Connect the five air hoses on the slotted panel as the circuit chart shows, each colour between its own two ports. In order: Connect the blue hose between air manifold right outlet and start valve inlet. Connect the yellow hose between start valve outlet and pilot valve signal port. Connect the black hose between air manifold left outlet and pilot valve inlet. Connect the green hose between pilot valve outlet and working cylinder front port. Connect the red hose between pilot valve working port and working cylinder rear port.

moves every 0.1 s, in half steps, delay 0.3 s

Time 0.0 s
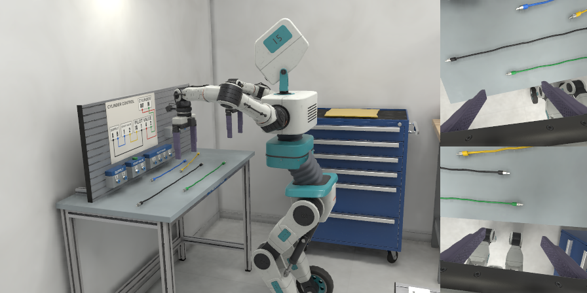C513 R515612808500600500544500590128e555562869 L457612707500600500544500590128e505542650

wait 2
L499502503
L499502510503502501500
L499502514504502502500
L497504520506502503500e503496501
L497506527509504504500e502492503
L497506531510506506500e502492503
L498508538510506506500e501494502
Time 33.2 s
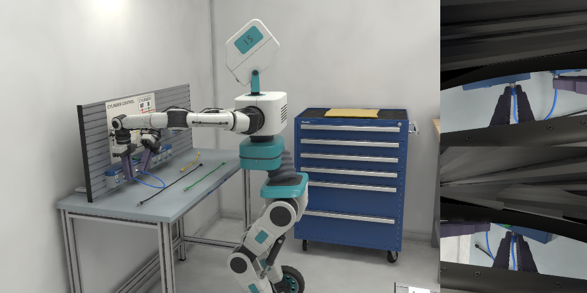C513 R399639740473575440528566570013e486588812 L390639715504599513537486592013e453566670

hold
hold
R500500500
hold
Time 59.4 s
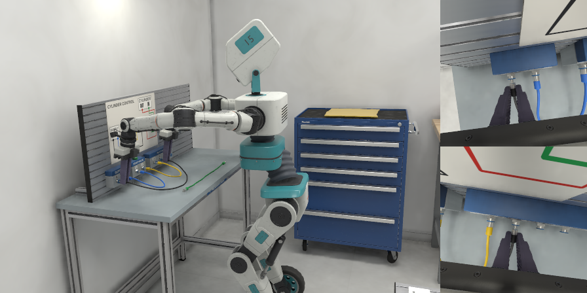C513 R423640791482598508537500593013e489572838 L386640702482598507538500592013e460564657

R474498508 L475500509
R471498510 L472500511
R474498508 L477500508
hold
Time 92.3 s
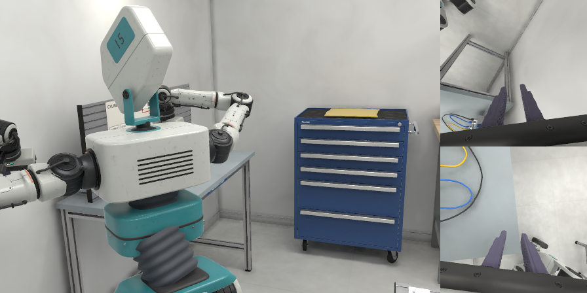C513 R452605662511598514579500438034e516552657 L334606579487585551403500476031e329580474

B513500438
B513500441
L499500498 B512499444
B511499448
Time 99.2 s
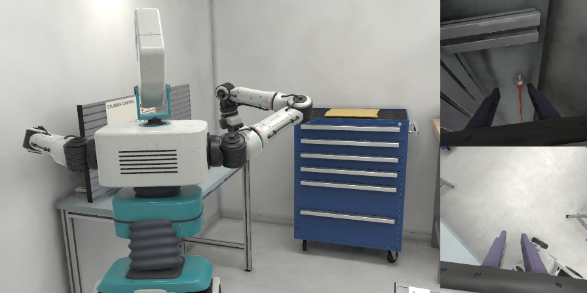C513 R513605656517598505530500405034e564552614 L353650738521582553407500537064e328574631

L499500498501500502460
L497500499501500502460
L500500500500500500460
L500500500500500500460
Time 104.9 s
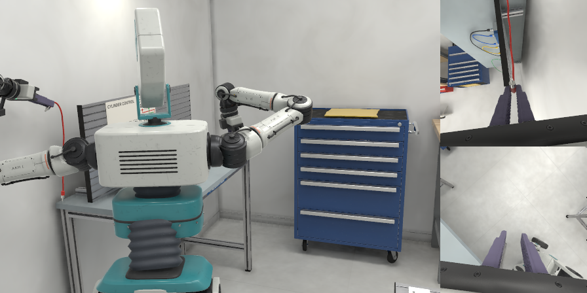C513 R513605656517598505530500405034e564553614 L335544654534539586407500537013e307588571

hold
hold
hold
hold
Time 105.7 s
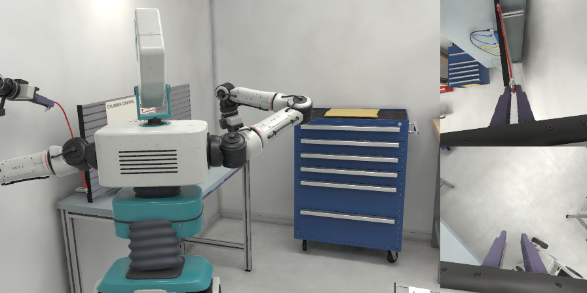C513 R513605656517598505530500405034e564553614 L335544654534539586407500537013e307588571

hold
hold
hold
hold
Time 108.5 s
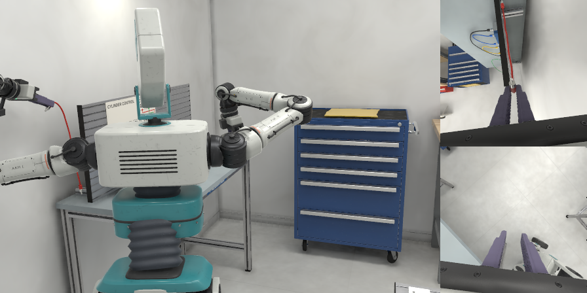C513 R513605656517598505530500405034e564553614 L335544654534539586407500537013e307588571

hold
hold
hold
hold
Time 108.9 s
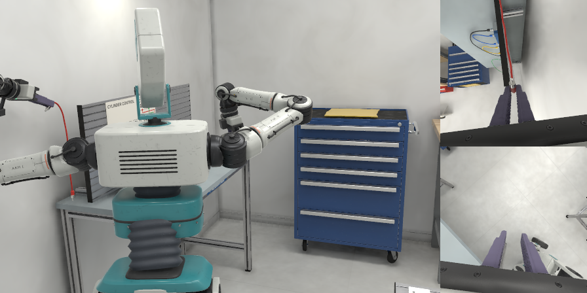C513 R513605656517598505530500405034e564553614 L335544654534539586407500537013e307588571

hold
hold
hold
hold
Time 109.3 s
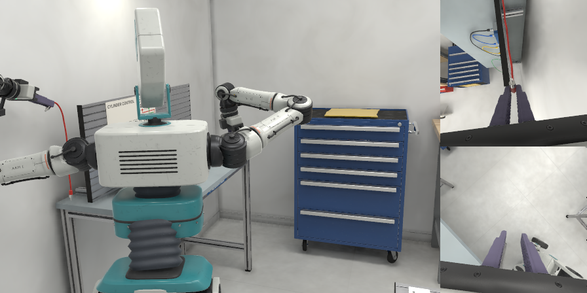C513 R513605656517598505530500405034e564553614 L335544654534539586407500537013e307588571

hold
hold
hold
hold
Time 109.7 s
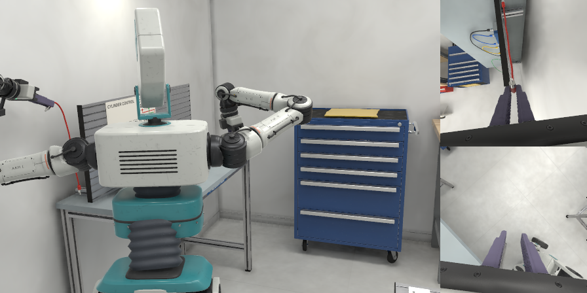C513 R513605656517598505530500405034e564553614 L335544654534539586407500537013e307588571

hold
hold
hold
hold
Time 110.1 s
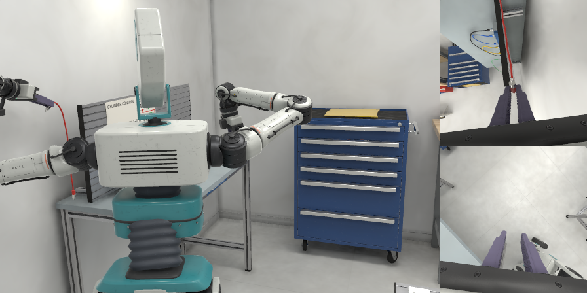C513 R513605656517598505530500405034e564553614 L335544654534539586407500537013e307588571

hold
hold
hold
hold
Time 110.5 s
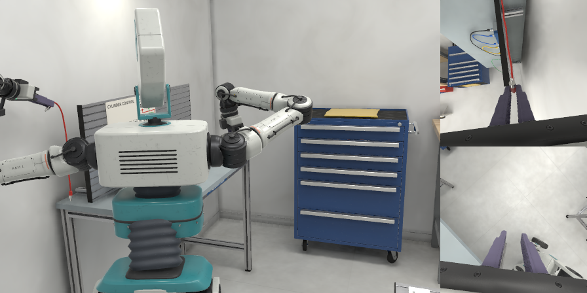C513 R513605656517598505530500405034e564553614 L335544654534539586407500537013e307588571

hold
hold
hold
hold
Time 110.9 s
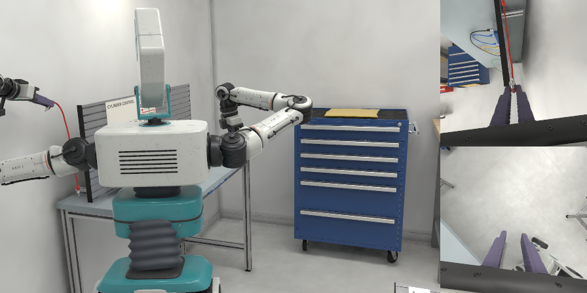C513 R513605656517598505530500405034e564553614 L335544654534539586407500537013e307588571

L511498496
L527498491
L539498487
L543498487
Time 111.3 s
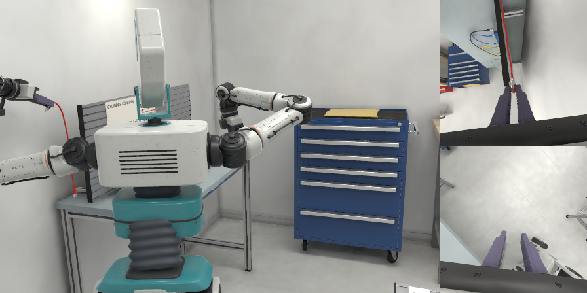C513 R513605656517598505530500405034e564553614 L335544654534539586407500537013e307588571

L547496490
L552496494
L564498499
L575498499
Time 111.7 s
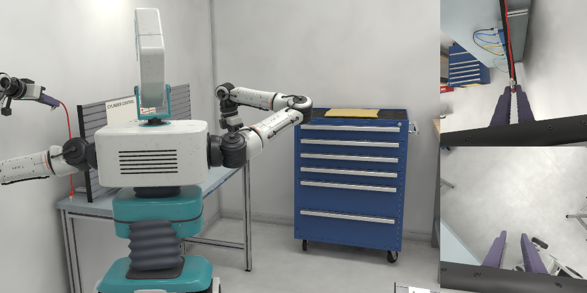C513 R513605656517598505530500405034e564553614 L342543652534538586407500536013e307588571

L585496500
L593496502
L598498507
L597496514
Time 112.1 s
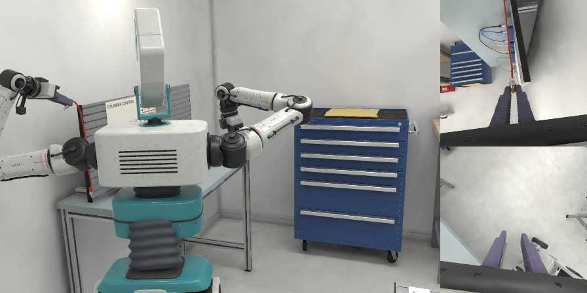C513 R513605656517598505530500405034e564553614 L356543651533539586407500536013e306584573

L598496523
L598498532e514418554
L597498537e523416556
L594498544e532418560
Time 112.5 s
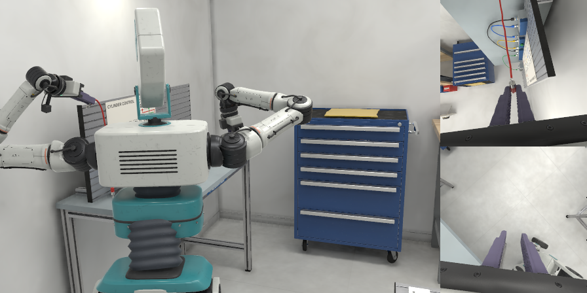C513 R513605656517598505530500405034e564553614 L377542652533539586407499536013e306571581

L590500550e541422564
L589498551e548426565
L586498555e554434566
L583500561e560444565
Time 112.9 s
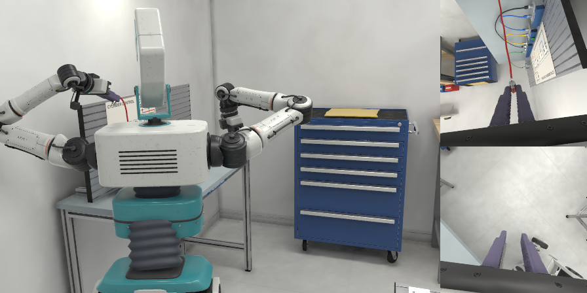C513 R513605656517598505530500405034e564553614 L399542659533539586407499537013e312552594

L579500566e562454561
L576500570e564464560
L572500574e563472559
L567502577e563482554
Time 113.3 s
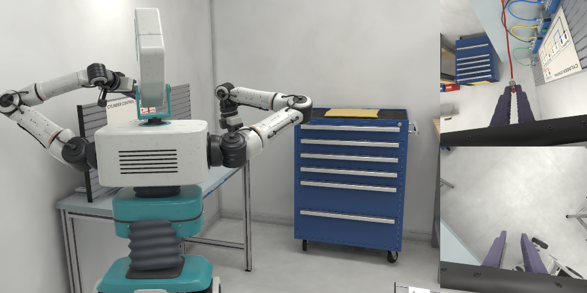C513 R513605656517598505530500405034e564553614 L419542671534539586407500537013e324537609

L561502583e561490551
L557502585e560496549
L554502587e559500547
L550504589502500499500e559506543
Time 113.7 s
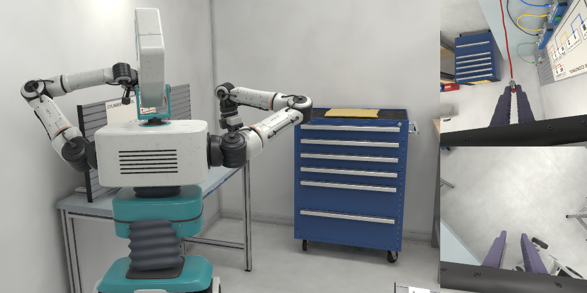C513 R513605656517598505530500405034e564553614 L436542686534539586407500537013e340530621

L547504591e558510541
L541508589500500500500e557514539
L531522572498500501500e546516532
L521536553497500502500
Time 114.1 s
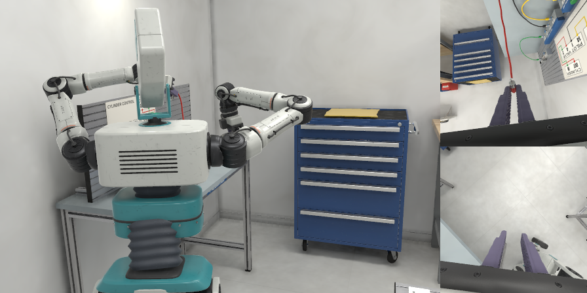C513 R513605656517598505530500405034e564553614 L449544705534539585407500537013e354529631

L509540536497500502500
L506542522494500501500
L503544517494500501500
L501548511493500504500
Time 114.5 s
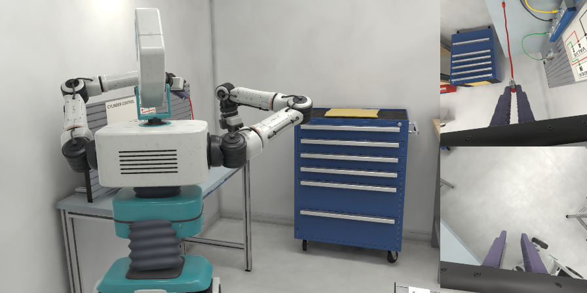C513 R513605656517598505530500405034e564553614 L458549720534542584407500537013e365533638

L497562495490500503500
L490574474489500504500
L481580454487500505500e476508498
L475578440487498505500
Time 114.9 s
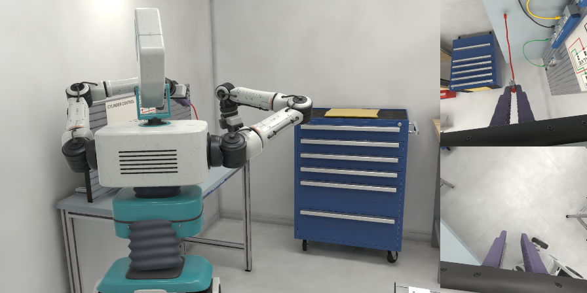C513 R513605656517598505530500405034e564553614 L459559724533546582407500537013e367537642

L477578435485500506500
L477580435485500506500
L475582436484500504500
L475580436485500506500e480512497
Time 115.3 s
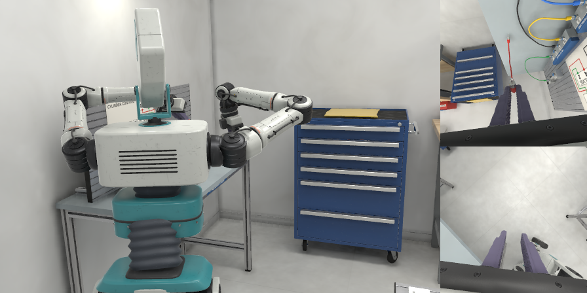C513 R513605656517598505530500405034e564553614 L456576715531554578407500537013e362539642

L476578438485500506500e485510497
L477578439487500505500e487514501
L478578441487500505500
L478578441487500505500
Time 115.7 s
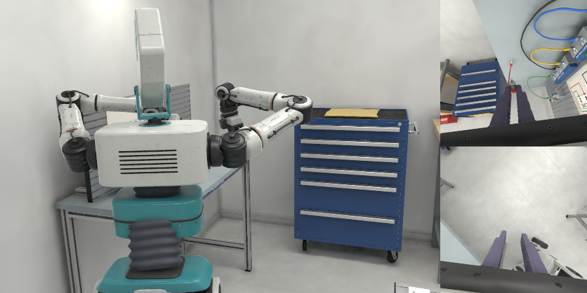C513 R513605656517598505530500405034e564553614 L451591702529562572407500537013e356543641

L478576441489498504500
L479576443489500504500e497522506
L480576445489500504500e498524508
L481574446489500504500e499530510
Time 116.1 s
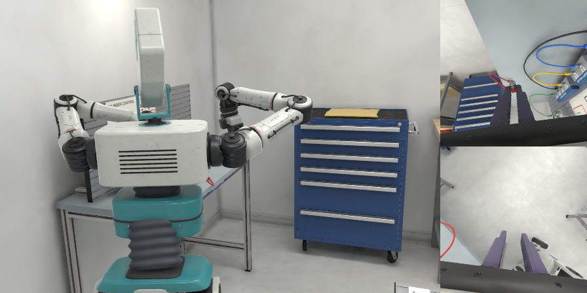C513 R513605656517598505530500405034e564553614 L445611687526571565407500537013e353547642

L482572453490500503500e501532511
L484568456490500503500e506532510
L486560464493500504500e509532511
L489552472495500503500e508530509
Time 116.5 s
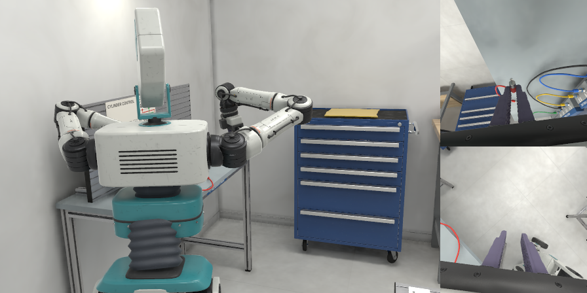C513 R513605656517598505530500405034e564553614 L440628675524577560407500537013e353553644

L491546473496500500500e499526507
L491540475496500500500
L492534482497500502500
L494528485497500502500
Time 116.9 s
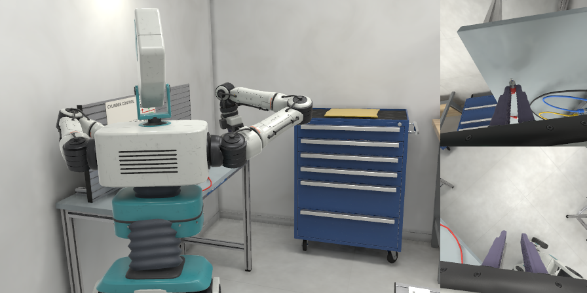C513 R513605656517598505530500405034e564553614 L436641667522580556407500537013e354560646

L496522489
L499516494
hold
L500502500
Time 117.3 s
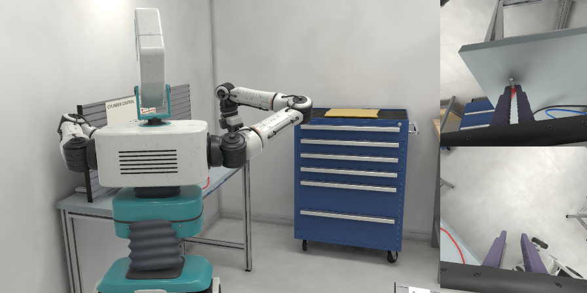C513 R513605656517598505530500405034e564553614 L435649662521582553407500537013e354565648

hold
hold
L500500500500500500517
hold
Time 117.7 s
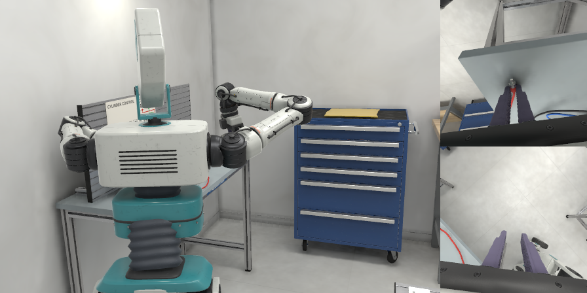C513 R513605656517598505530500405034e564553614 L434651662521582553407500537013e354567648

hold
hold
hold
hold
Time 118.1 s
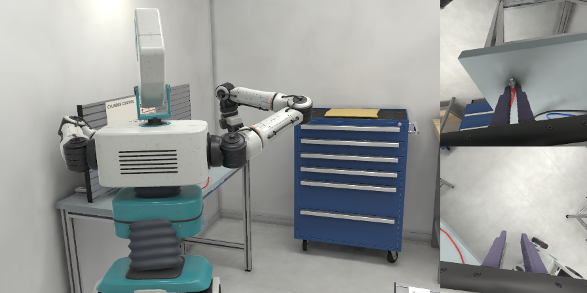C513 R513605656517598505530500405034e564553614 L434651662521582553407500537016e354567648

hold
hold
hold
hold
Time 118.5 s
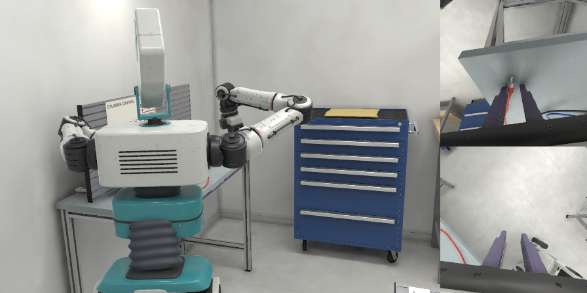C513 R513605656517598505530500405034e564553614 L434651662521582553407500537030e354567648

L499480498
L497460495e493466492
L491448492498504501500
L482442492495510503500
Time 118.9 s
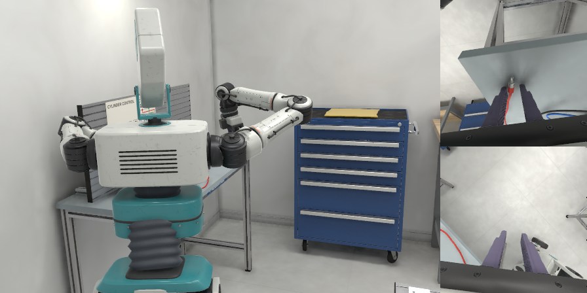C513 R513605656517598505530500405034e564553614 L434651662521582553407500537030e354567648

L468446495490518506500
L458450499486524508500
L454452501486528508500
L453454502484530509500
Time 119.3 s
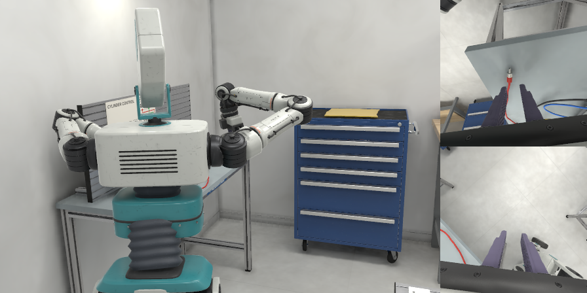C513 R513605656517598505530500405034e564553614 L432640660522583551408500540030e349559644

L453456502484530509500
L454458501485530511503
L452458500486530512500e477490463
L452458500487530514500
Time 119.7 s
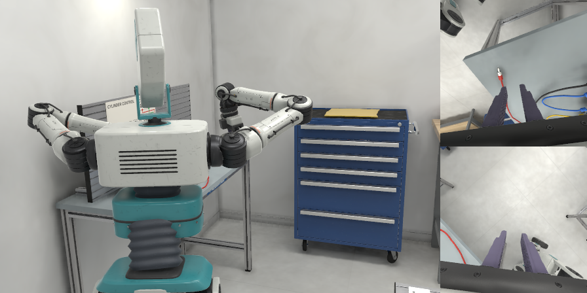C513 R513605656517598505530500405034e564553614 L422630660526589537419499558030e332552629

L452458500487530514500
L456460500489530513500
L465468499491524512500
L475478500494516510500
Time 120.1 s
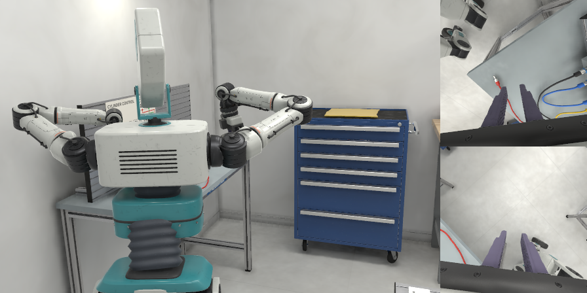C513 R513605656517598505530500405034e564553614 L412620661525594522434500575033e325550620

L487488501
L496498500499502503500
hold
hold
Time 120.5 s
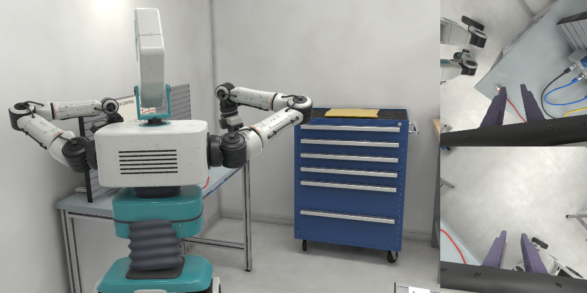C513 R513605656517598505530500405034e564553614 L404612661520597511448500586033e324550619

L500500500
hold
B498500496
B494500488
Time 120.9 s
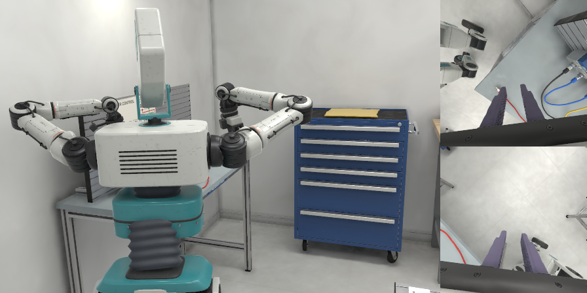C513 R513605656517598505530500405034e564553614 L403612661518598511449500586033e324549619

B489500480
B484500472
B480501465
R502500499 B477501457
L501500502 B473501450
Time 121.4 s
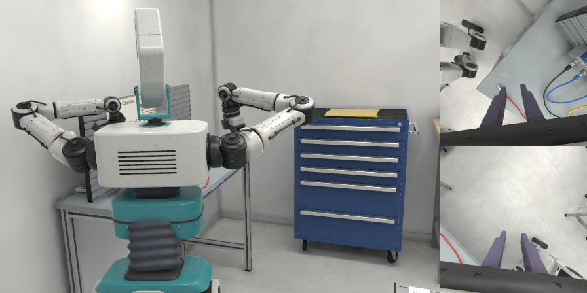C513 R516605652517598504527500404034e566553608 L406612660519598510452500588033e326549620

R501500497 L503500501 B470502444
B467502439
B464502434
B461502429
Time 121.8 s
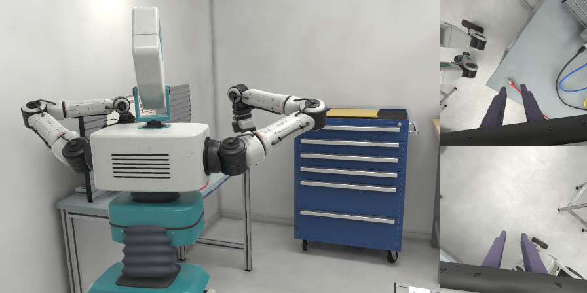C513 R524605635517598503516500401034e570553581 L416612655520598508462500592033e334549625

R502500499 B460503426
B458503423
L500500500 B457503421
B456503419
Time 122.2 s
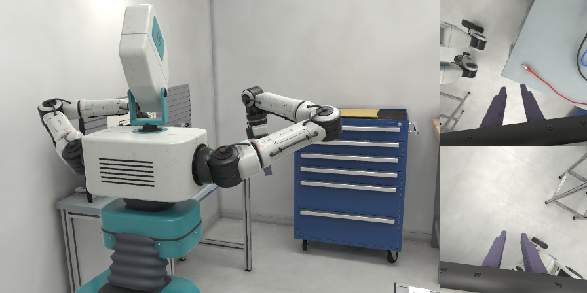C513 R536605597517598499494500400034e569553539 L436612641521598503484500599033e347549630

B456504419
B457504420
B458503421
B458503423
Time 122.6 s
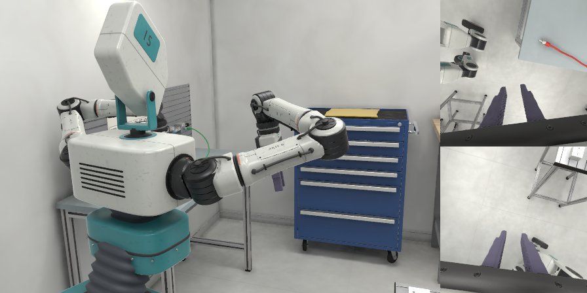C513 R539605554517598495470500405034e557553490 L452612621521598498508500600033e363549633

B460503426
B462502429
B464502433
B467502439
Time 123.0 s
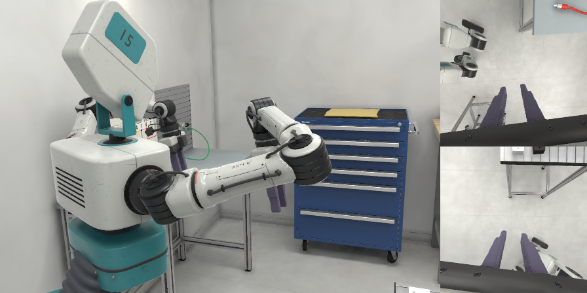C513 R533605517515598491450500413034e533553446 L462612602520598494529500596033e380549631

B470502445
L499500503 B474501451
R501500502 B477501458
B481500465
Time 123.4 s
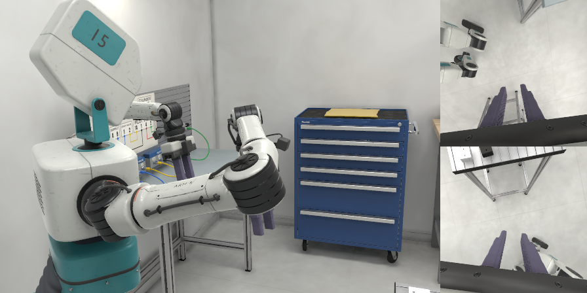C513 R517605479513598488431500428034e504553414 L468612577518598489551500586033e394549627

B485500473
R501500502 B490500481
B494500489
L499502503
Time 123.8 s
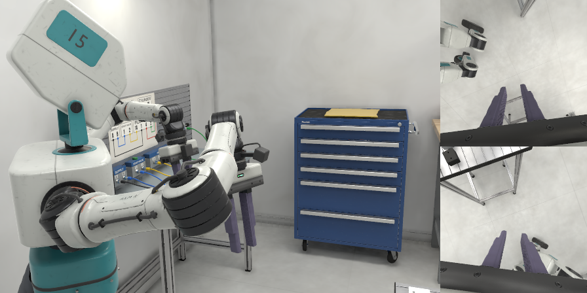C513 R505605461511598487423500437034e483553397 L469612565517598487561500579033e401549623

R501500502 B503500501
B508500504
B512500506
B517500508
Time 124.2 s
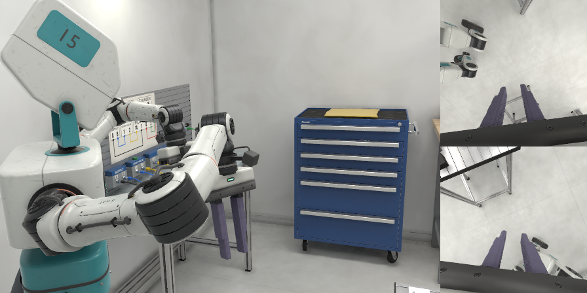C513 R500605455510598486419500441034e476553392 L469612560516598486565500576033e403549621

B521500510
B525501513
B530501515
B534501517
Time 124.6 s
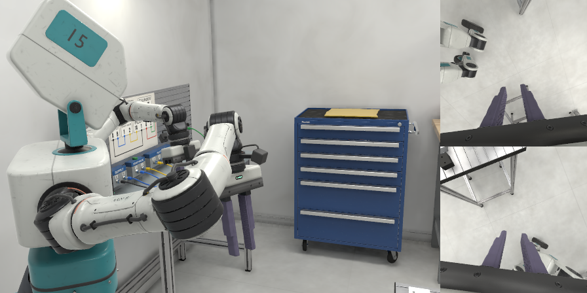C513 R505604458511598486420500439034e483553395 L472612563517598486564500577033e406549623

B538500519
B542500521
B546501523
L501500502 B549502525
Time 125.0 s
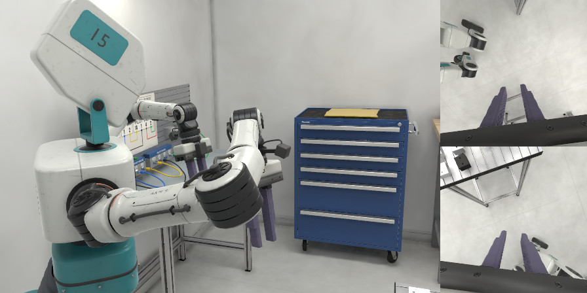C513 R519604468511598486423500436034e500553404 L481612571517598487560500580033e412549628

B552501526
B555501528
B559502529
B562502531
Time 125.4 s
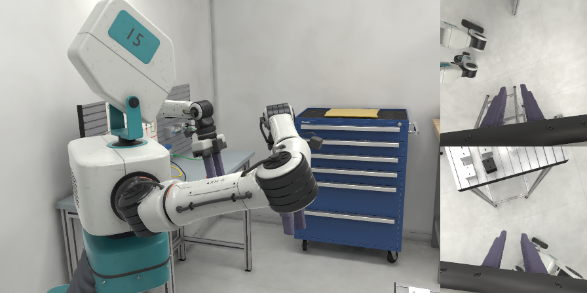C513 R539605483512598487428500431034e525553419 L494612583518598488554500584033e421549635

B564502532
B565502533
B567502534
R499500503 B569502535
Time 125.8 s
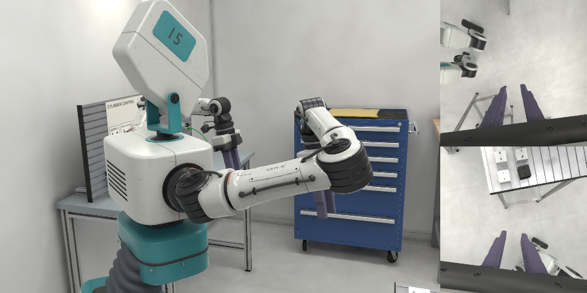C513 R564604506513598488435500424034e555553440 L510612601519598490547500589033e433549646

B571502535
B572502536
B573503536
B573503537
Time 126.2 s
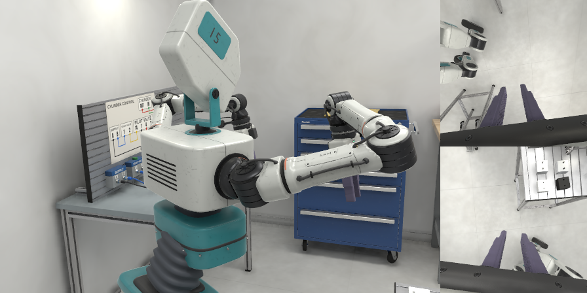C513 R589604534514598490443500418034e588553468 L526612623520598492537500593033e444549660

B574502537
B574502537
L500500500 B573502536
B572503536
